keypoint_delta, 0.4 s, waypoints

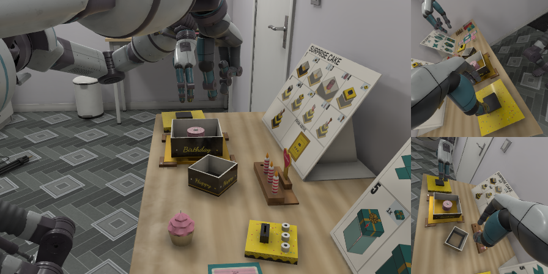R 29 215 743, 0 100 0, 56 0 83, 13, tips 21 35 153, 23 82 155, 9 54 93. L -72 344 1144, 0 100 -1, -16 1 99, 71, tips 21 -12 153, 30 -104 154, 5 -104 154. Base. Camera 1239, 0 40 92, 100 0 0

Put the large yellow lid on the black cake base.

R500500500503501504498501496t501500500i500500500m499500500 L498575511497500505499501497t500500500i500500500m500500500
